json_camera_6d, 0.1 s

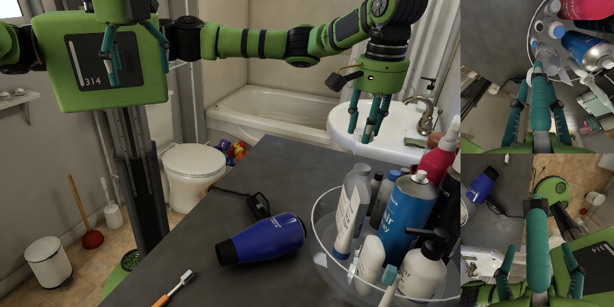R -177 -142 528, 1 86 52, -96 15 -23, 102. L 270 -44 581, 1 85 52, 71 36 -60, 37. Camera 515, -1 -86 -52
{"right": {"position": [-0.177, -0.142, 0.528], "rotation": [0.271, 0.495, -0.826, -0.963, 0.149, -0.226], "gripper": 0.102}, "left": {"position": [0.270, -0.044, 0.581], "rotation": [0.701, -0.376, 0.606, 0.713, 0.362, -0.600], "gripper": 0.037}}

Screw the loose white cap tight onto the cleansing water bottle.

{"right": {"position": [-0.177, -0.142, 0.527], "rotation": [0.271, 0.496, -0.825, -0.963, 0.150, -0.226], "gripper": 0.102}, "left": {"position": [0.265, -0.015, 0.555], "rotation": [0.636, -0.404, 0.658, 0.772, 0.321, -0.549], "gripper": 0.000}}
